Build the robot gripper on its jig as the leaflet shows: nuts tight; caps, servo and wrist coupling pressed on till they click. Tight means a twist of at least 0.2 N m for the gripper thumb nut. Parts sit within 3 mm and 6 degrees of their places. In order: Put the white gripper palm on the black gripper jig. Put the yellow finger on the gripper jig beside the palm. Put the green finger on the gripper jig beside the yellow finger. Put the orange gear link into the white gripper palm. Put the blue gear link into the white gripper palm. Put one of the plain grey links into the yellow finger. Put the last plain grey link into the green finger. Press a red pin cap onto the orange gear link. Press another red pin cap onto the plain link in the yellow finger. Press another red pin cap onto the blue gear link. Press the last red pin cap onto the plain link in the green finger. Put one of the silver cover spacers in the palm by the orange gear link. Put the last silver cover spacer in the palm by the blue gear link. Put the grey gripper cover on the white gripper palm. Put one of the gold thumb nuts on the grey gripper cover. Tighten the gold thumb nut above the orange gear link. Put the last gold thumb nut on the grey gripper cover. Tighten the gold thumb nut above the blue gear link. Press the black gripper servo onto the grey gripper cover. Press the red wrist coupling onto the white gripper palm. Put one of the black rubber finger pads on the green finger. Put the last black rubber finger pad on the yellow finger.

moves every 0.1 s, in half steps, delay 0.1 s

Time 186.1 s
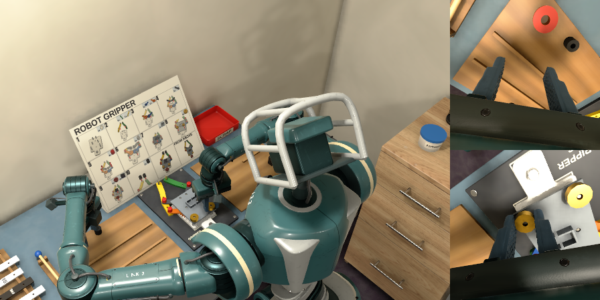C545 R502832522500600500405500467024e562778566 L415818483500600500530500595052e429763409

R499502501500610500500
R500502503500570500500
R500502503500528500500
hold
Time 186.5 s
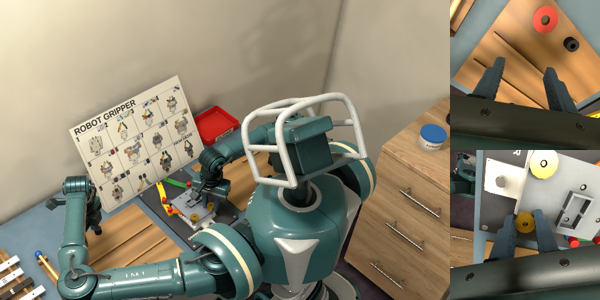C545 R501832522500600500407500538024e563782565 L415818483500600500530500595052e429763409

hold
R499502501500498500515
R499502501500498500508
R500502500
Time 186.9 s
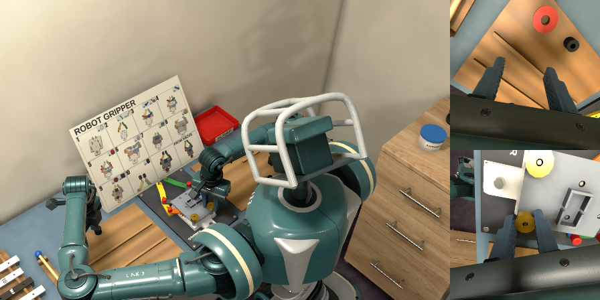C545 R501832522500600500408500540028e563782565 L415818483500600500530500595052e429763409

hold
R500500500500492500500
R500500500500454500500
R500500500500410500500
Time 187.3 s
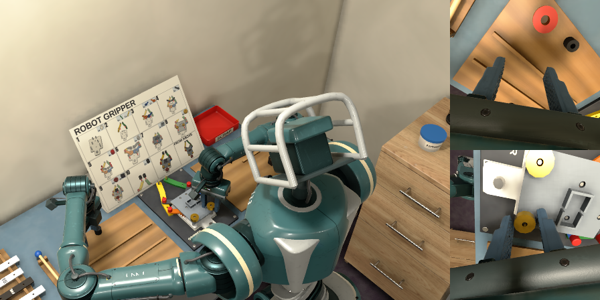C545 R501832522500600500407500538032e563782565 L415818483500600500530500595052e429763409

R500498500500388500500
R500500500500384500500
R500500500500384500500e497474506
R500500500500382500500
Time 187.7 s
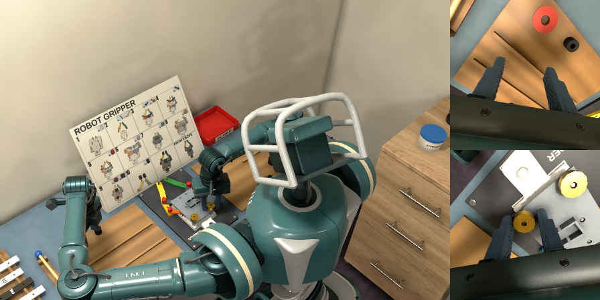C545 R501832522500600500406500467032e562778566 L415818483500600500530500595052e429763409

R500498500500382500500
R500500500500384500500
R500500500500384500500
R500500500500384500500
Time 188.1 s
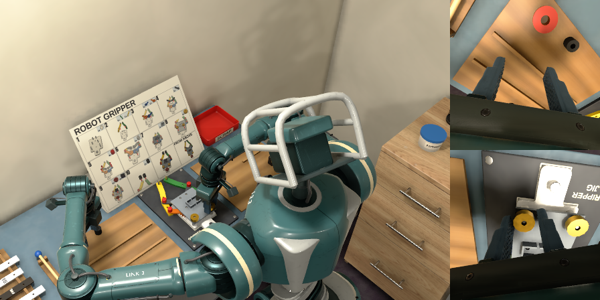C545 R501832522500600500462500407032e562774566 L415818483500600500530500595052e429763409

R500500500500382500500
R500500500500382500500
R499500499500384500500
R500500500500384500500
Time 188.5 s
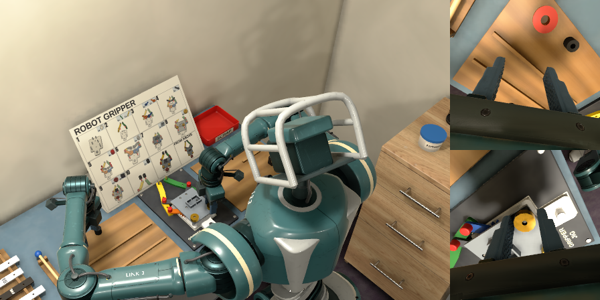C545 R501832522500600500545500411032e561771567 L415818483500600500530500595052e429763409

R500500500499384499500
R500498500499384499500
R500498500500384500500
R500500500500382500500
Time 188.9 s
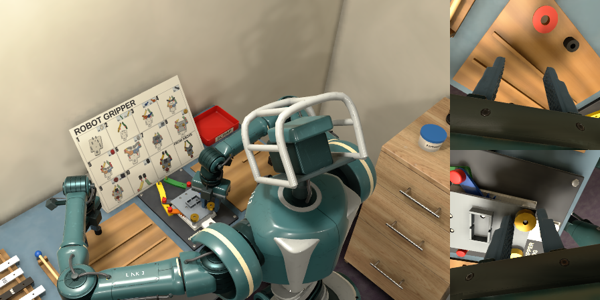C545 R501832522500600500596500474032e561768567 L415818483500600500530500595052e429763409

R500502500500382500500
R500502500500384500500
R500500500500384500500
R500498500500382500500
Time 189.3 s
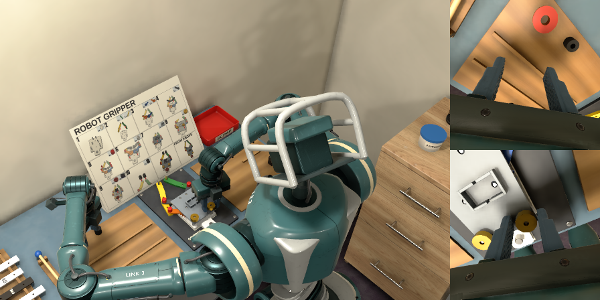C545 R501832522500600500584500555032e560766567 L415818483500600500530500595052e429763409

R499498501500382500500
R500500500500384500500e497484500
R500500500500384500500
R501500499501392499482
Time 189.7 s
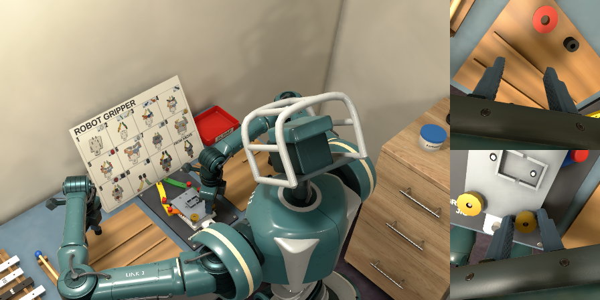C545 R501832522500600500514500599032e560764567 L415818483500600500530500595052e429763409

R501502499501430499500
R500500500500472500500
hold
R500500500500508500500
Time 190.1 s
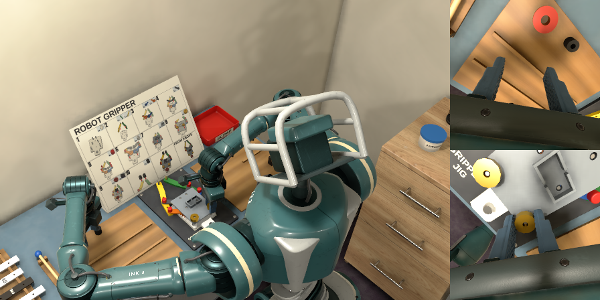C545 R501832522500600501463499593025e559762567 L415819483500600500530500595052e429763409

R500500500500548500500
R500500500500590500500
R500500500500612500500
R500500500500616500500
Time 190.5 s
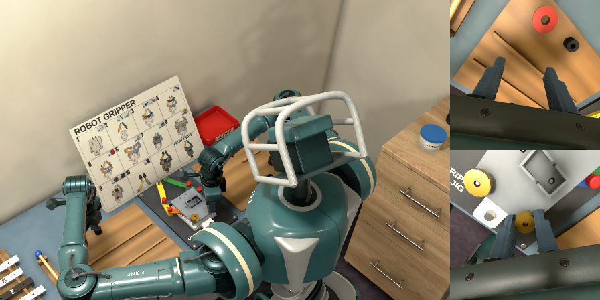C545 R501832522501600501494499600024e559763567 L415818483500600500530500595052e429763409

R500500500499618501500
R500500500500618500500e506506503
R500500500500616500500
R500500500500616500500
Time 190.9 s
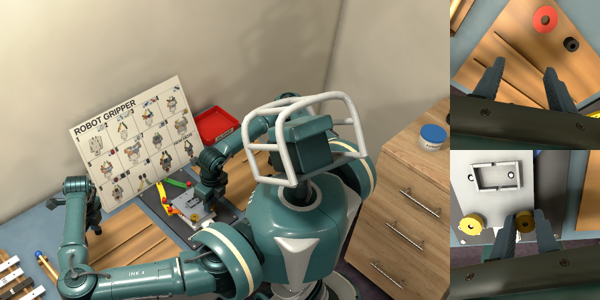C545 R501832522501600500571499570024e560765567 L415818483500600500530500595052e429763409

R499500499500618500500
R499500499501618501500
R497500500501616501500
R497500500501616501500
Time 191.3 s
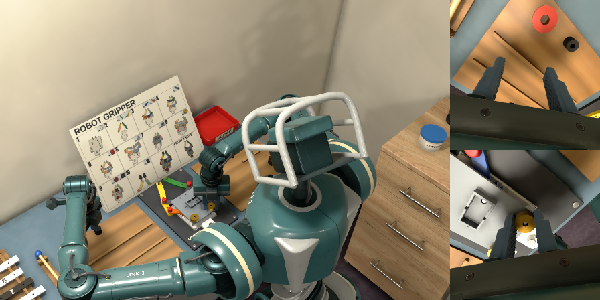C545 R502832522501600500600499493024e561768567 L415818483500600500530500595052e429763409

R497502500501616501500
R497502500501618501500e503510500
R497502500501618501500
R496500501501616501500
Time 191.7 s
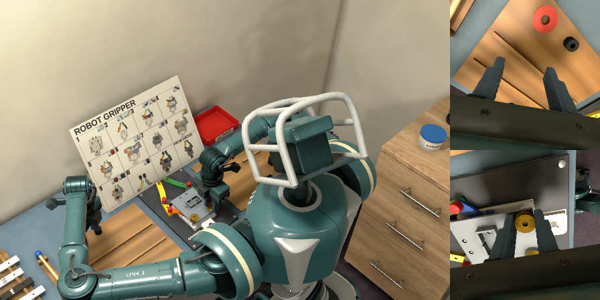C545 R502832522500600499561500421024e562770567 L415818483500600500530500595052e429763409

R496500501501616501500
R496500501501618501500
R496500501501618501500
R496500501500616500500
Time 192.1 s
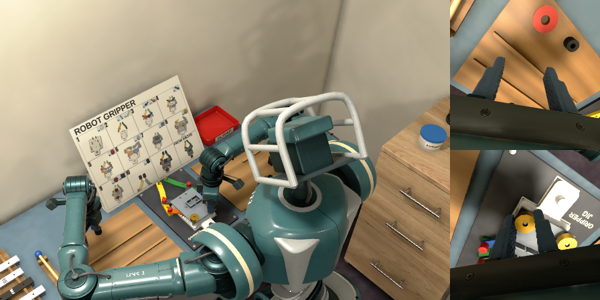C545 R502832522500600500482500402024e562774567 L415818483500600500530500595052e429763409

R496502501500616500500e500512497
R497502503500618500500
R497502503501618499500
R497502503501618499500
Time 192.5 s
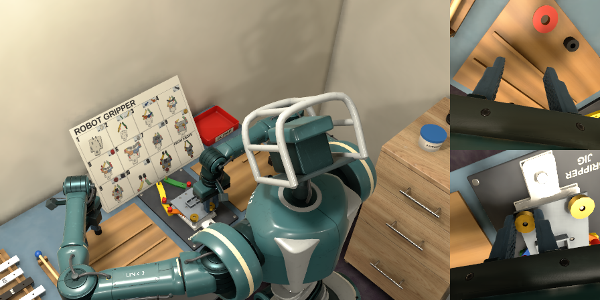C545 R502832522500600500414499448024e562777566 L415818483500600500530500595052e429763409

R499502501501618499500
R499502501500610500500
R500502503500570500500
hold
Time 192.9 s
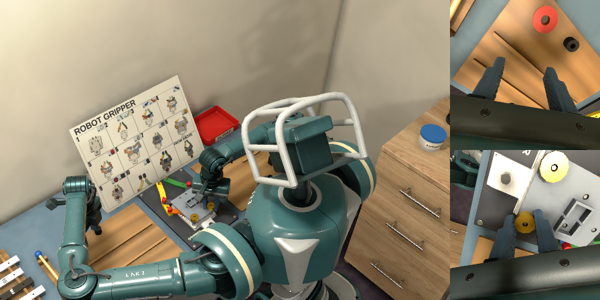C545 R501832522500600500404500528024e563781565 L415818483500600500530500595052e429763409

R500502503501504499500
hold
hold
R500502500500500500514
R500502500500500500508
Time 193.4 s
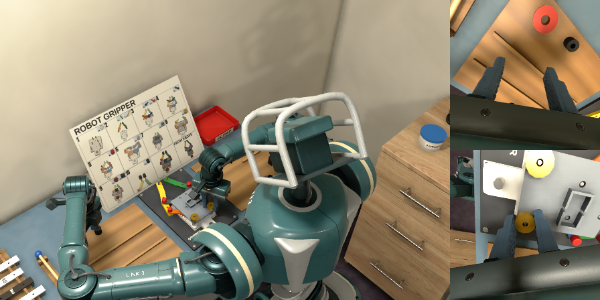C545 R501832522500600501408500540024e563782565 L415818483500600500530500595052e429763409

hold
R500500500
R500500500500492500500
R500498500500452500500
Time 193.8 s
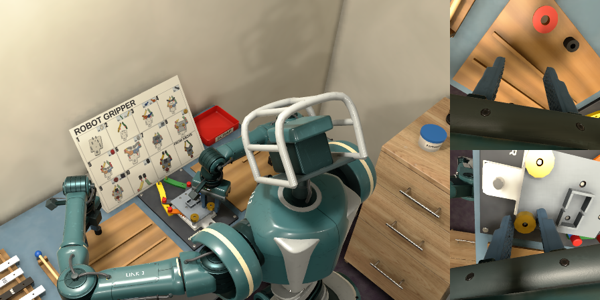C545 R501832522500600500408500540032e563782565 L415818483500600500530500595052e429763409

R500498500500408500500
R500500500500386500500
R500500500500382500500
R499500501500382500500
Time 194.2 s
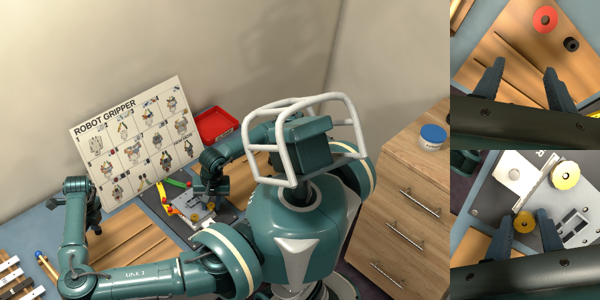C545 R501832522500600500401500486032e563779565 L415818483500600500530500595052e429763409

R500500500500382500500
R500500500500382500500
R500498500500382500500e496476504
R500498500500382500500
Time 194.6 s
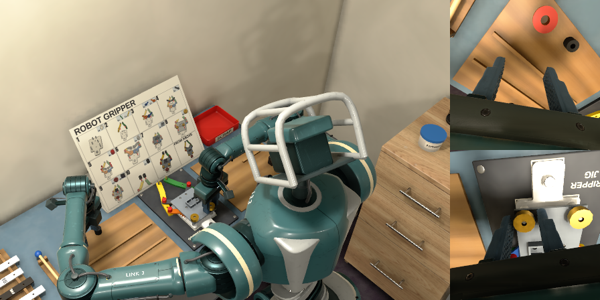C545 R501832522500600500445500416032e562775566 L415818483500600500530500595052e429763409

R500500500500382500500
R500500500500382500500
R500500500500382500500
R500498500500382500500
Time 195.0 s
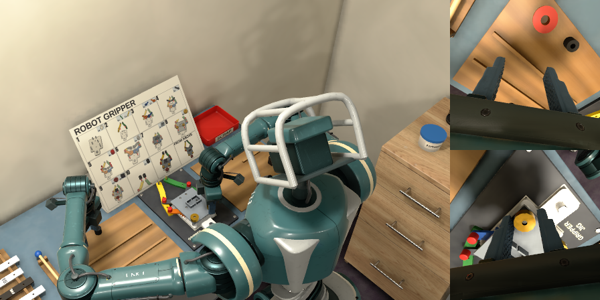C545 R501832522500600500527500404032e561771567 L415818483500600500530500595052e429763409

R500500500500382500500
R500500500500382500500
R500500500500382500500
R500500500500380500500
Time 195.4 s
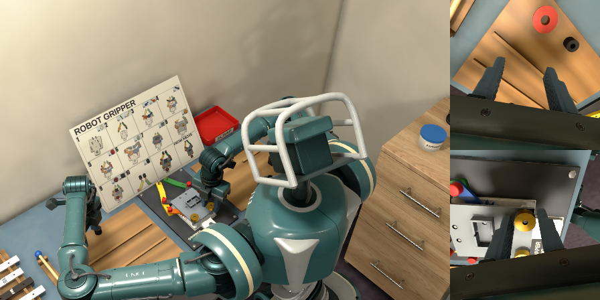C545 R501832522500600500590500457032e561769567 L415818483500600500530500595052e429763409

R500500500499380499500
R500500500499382499500
R500500500500382500500e493482498
R500500500500382500500
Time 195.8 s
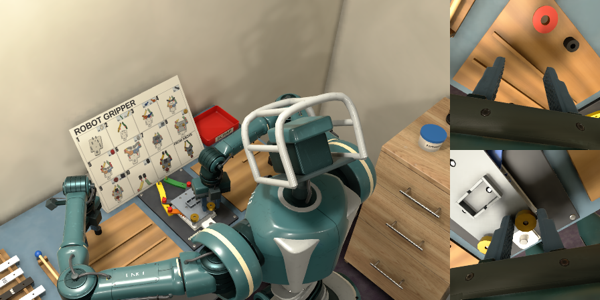C545 R501832522501600499591500541032e561767567 L415818483500600500530500595052e429763409

R500498500500390500482
R500500500500430500500
R501500499500472500500
hold
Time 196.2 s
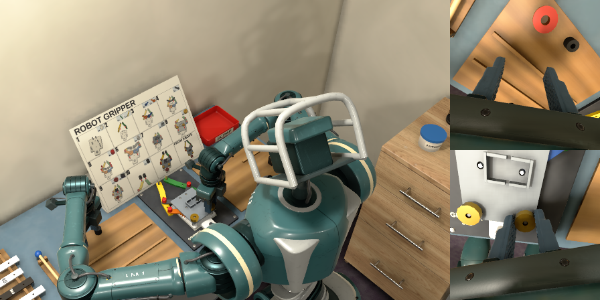C545 R501832522500600500541500591025e560764567 L415818483500600500530500595052e429763409

R500500500500508500500
R500502500500546500500
R500502500500588500500
R500502500500610500500
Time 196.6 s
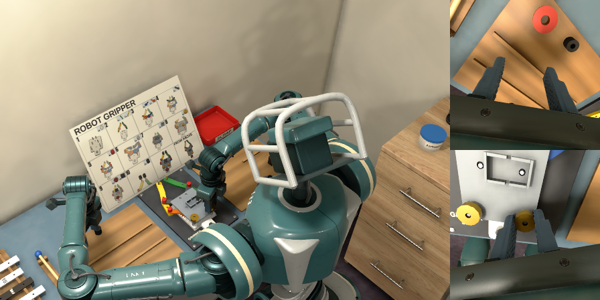C545 R501832522500600500551500586024e560764567 L415818483500600500530500595052e429763409

R500502500500614500500
R499502499500614500500
R499502499500614500500
R499500499500614500500
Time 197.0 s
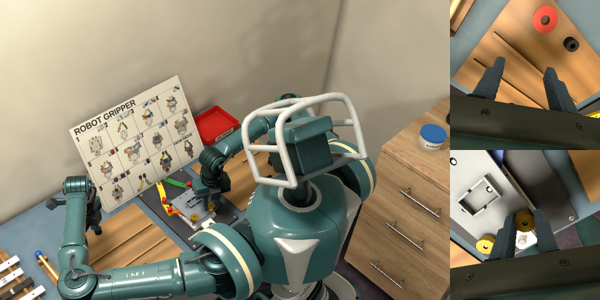C545 R502832522500600500597500523024e561767567 L415818483500600500530500595052e429763409

R499500499500614500500
R499500499500614500500e503508500
R499500499500614500500
R497500500500614500500
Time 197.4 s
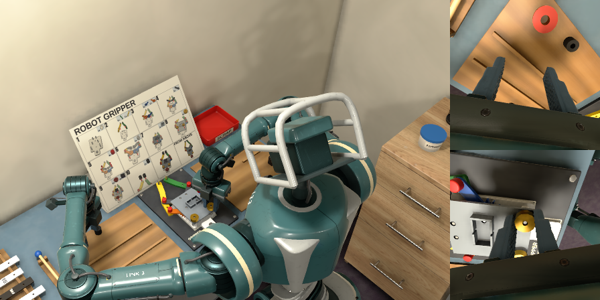C545 R502832522500600500583500445024e561769567 L415818483500600500530500595052e429763409

R497500500500614500500
R497500500500614500500
R497500500500614500500
R497500500500614500500
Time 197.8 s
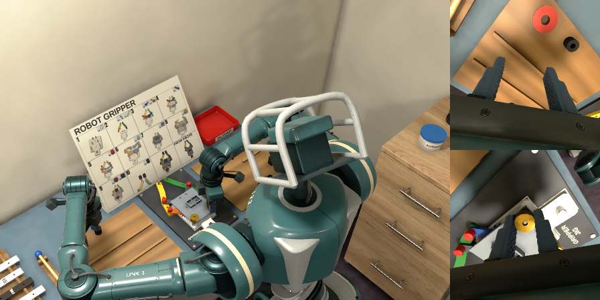C545 R502832522500600500516500401024e562772567 L415818483500600500530500595052e429763409

R497500500500614500500
R497502500500614500500e501512499
R497502500500616500500
R499502501500616500500
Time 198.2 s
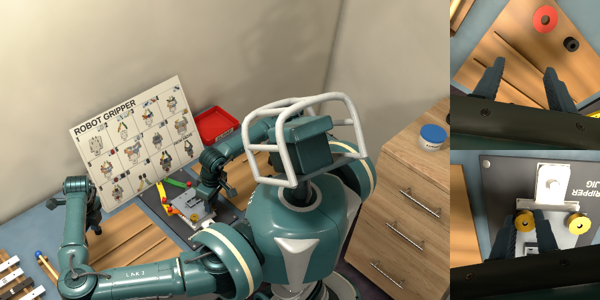C545 R502832522500600500439500421024e562775566 L415818483500600500530500595052e429763409

R497502503500608500500
R499502501500572500500
R499502501
hold
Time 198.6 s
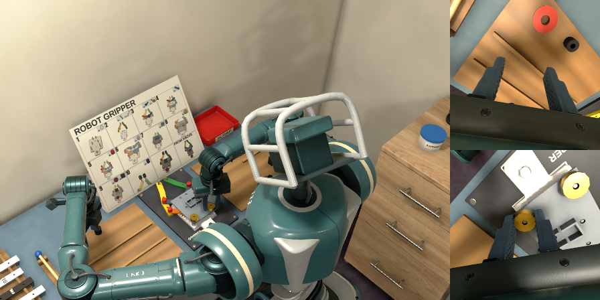C545 R501832522500600500402500478026e562778566 L415818483500600500530500595052e429763409

hold
R500502500500502500514
R500502500500502500508
hold
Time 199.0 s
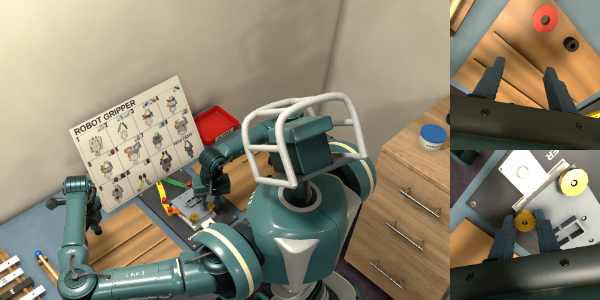C545 R501832522500600500402500481031e562778566 L415818483500600500530500595052e429763409

hold
hold
hold
hold
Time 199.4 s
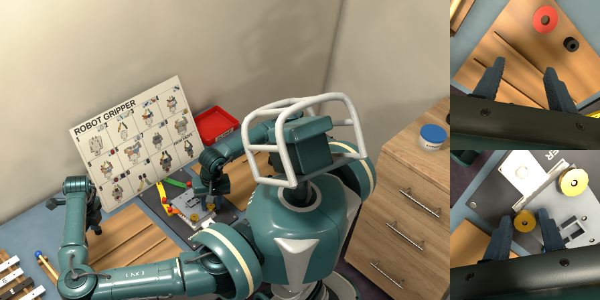C545 R501832522500600500402500481034e562778566 L415818483500600500530500595052e429763409

hold
R500488500
R499470501
R507448510500494500500
R525434526500482500500
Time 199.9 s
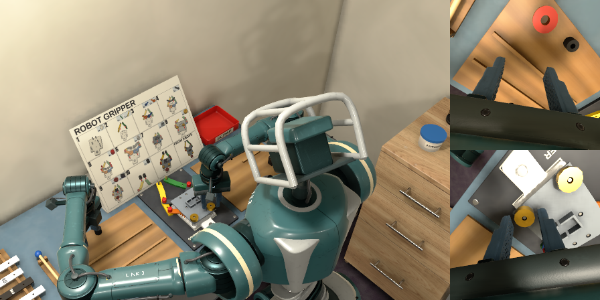C545 R501828522500600500402500481034e562777566 L415818483500600500530500595052e429763409

R547440547500464500500
R564466566500446500500
R573490577500432500500
R575500583500424500500
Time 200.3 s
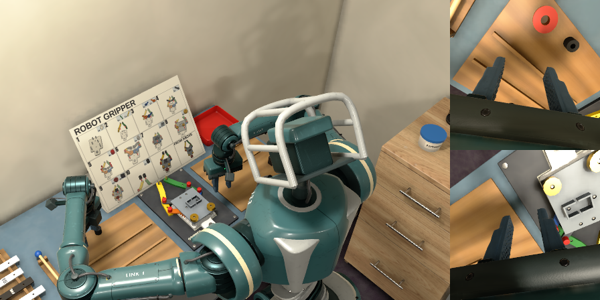C545 R512818533499600500412500453034e573771571 L415818483500600500530500595052e429763409

R574502582500420500500
R573502577500420497500
R570500574501420499500
R567500571501420499500
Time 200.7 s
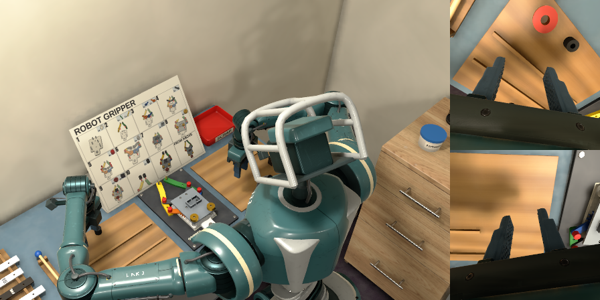C545 R527818550500600500451500413034e596768573 L415818483500600500530500595052e429763409

R568502573500418500500
R568504576500418500500
R570506577500420500503e571482477
R572504580501420499500
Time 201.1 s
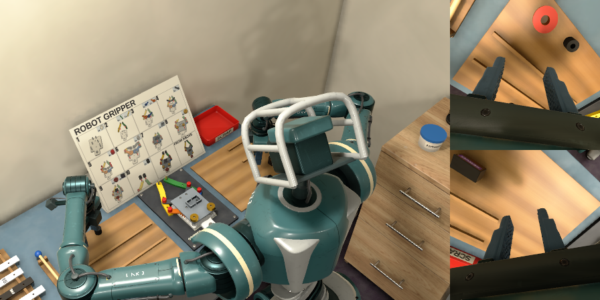C545 R541819566499600500508500400034e615766570 L415818483500600500530500595052e429763409

R571514576501422499496
R567536566501430499500
R549552547500444500500
R525552523500464500500
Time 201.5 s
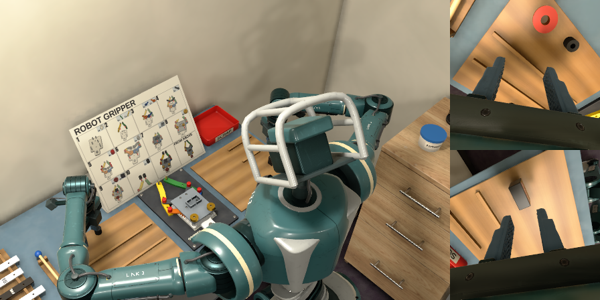C545 R556824581500600500556500417032e628763565 L415818483500600500530500595052e429763409

R505538506501480499500
R497518500
R499504499500498500500
R500500500
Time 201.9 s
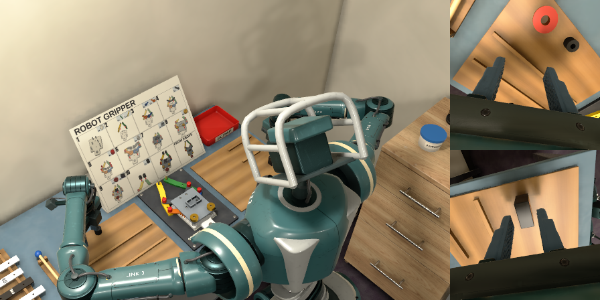C545 R557831582500600500567500426032e629765564 L415818483500600500530500595052e429763409

hold
R500508500
R500520500500502500500
R499530501
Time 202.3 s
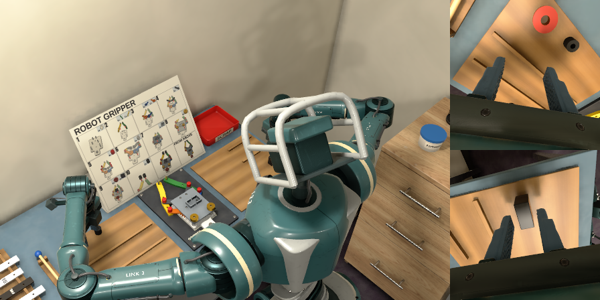C545 R557832582500600500567500426032e629765564 L415818483500600500530500595052e429763409

R499534501
R500528500
R500514500
hold
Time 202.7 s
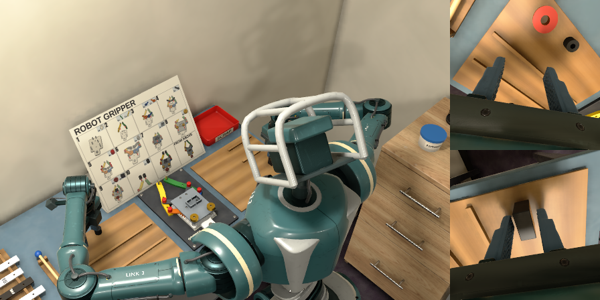C545 R557838583500600500566500425032e628767564 L415818483500600500530500595052e429763409

hold
R500500500500500500478
hold
hold
hold
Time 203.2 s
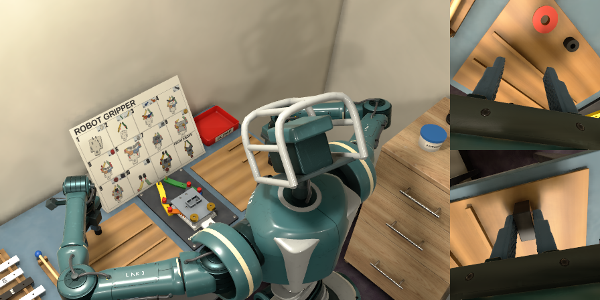C545 R557838583500600500566500425020e628767564 L415818483500600500530500595052e429763409

hold
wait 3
R500480500
R497456500
R489428494
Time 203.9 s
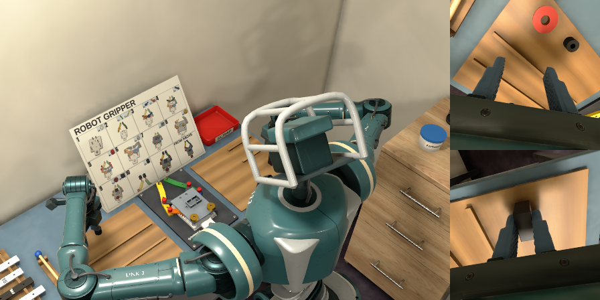C545 R557837583500600500566500425019e628767564 L415818483500600500530500595052e429763409

R478418482
R452436463497500500500
R428468444496500498500e440498529
R416490434496500498500e421502533
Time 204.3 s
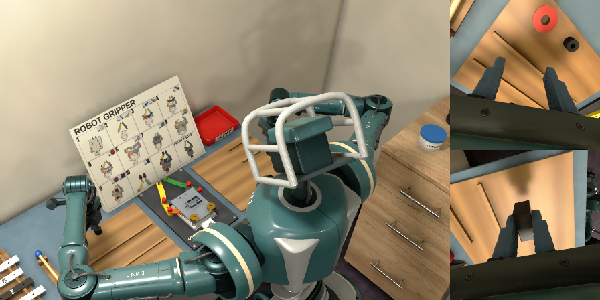C545 R552822579500600499566500425019e626764566 L415818483500600500530500595052e429763409

R412496432496500498500
R412500429494500500500
R409498429494500500500
R409498429494500500500
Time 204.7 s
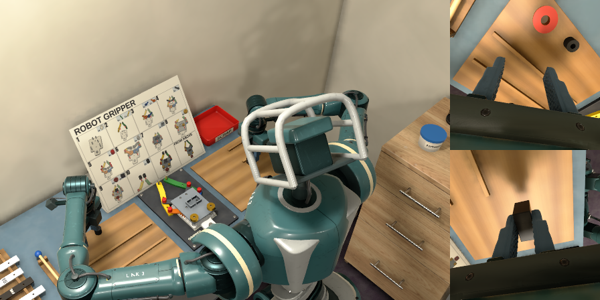C545 R534821564501600496566496425019e608766572 L415818483500600500530500595052e429763409

R409496432494500500500
R410496433496500501500
R410498431496500501500
R410502428496502501500
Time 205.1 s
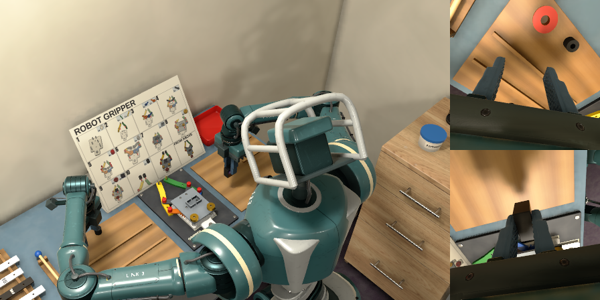C545 R515820550502600492566493425019e586768573 L415818483500600500530500595052e429763409

R409502429494502500500
R412506432494500500500
R419508437496500501500
R441516451
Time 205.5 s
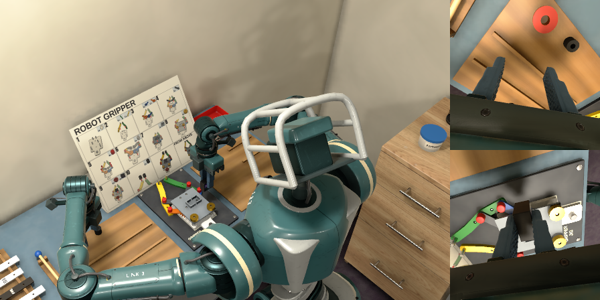C545 R496821535503599489565490425019e564770568 L415818483500600500530500595052e429763409

R464522471499500501500
R485516490
R496506498
hold
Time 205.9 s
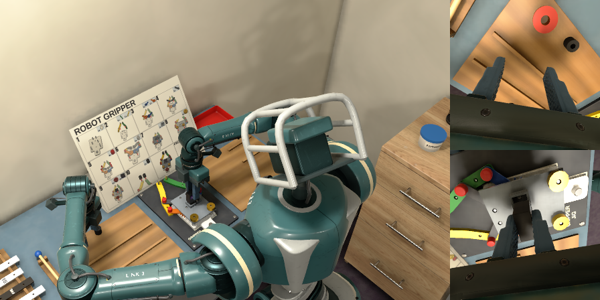C545 R487824527502599488565489425019e555772564 L415818483500600500530500595052e429763409

hold
R504504502
R506510503
R503512503
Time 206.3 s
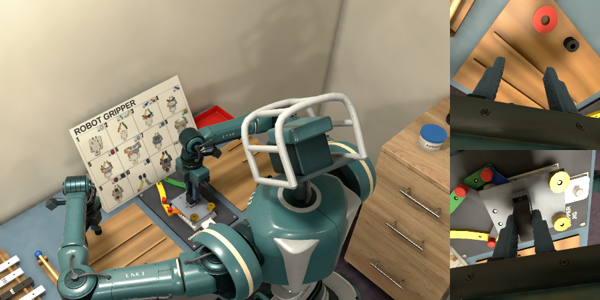C545 R488825528502599487566489425019e555772564 L415818483500600500530500595052e429763409

R500508503
R500504506
R501502507
R501506504507502502500
